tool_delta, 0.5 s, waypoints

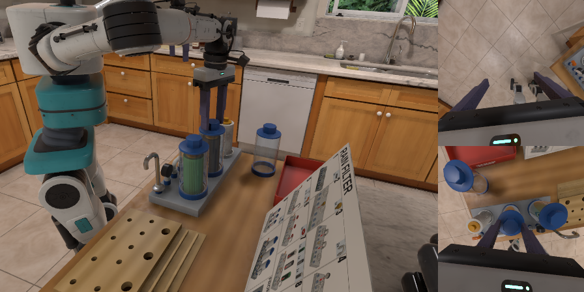R -2 333 773, -1 100 0, -64 0 -77, 58. L -169 241 1296, 0 100 0, 54 0 -84, 128. Base. Camera 536, 3 47 88, 100 -5 0

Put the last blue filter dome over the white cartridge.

R514477420500500476504 L500500500 B500500500
